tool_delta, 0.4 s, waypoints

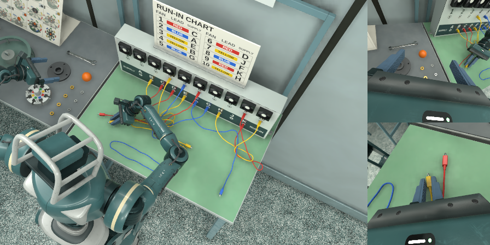R -265 1578 744, -70 71 -13, -18 0 98, 14. L -529 1383 898, 70 53 48, 57 0 -82, 110. Base. Camera 1593, 4 90 43, 100 -4 0

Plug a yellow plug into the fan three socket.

R503500497500500500486 L500500500 B500500500
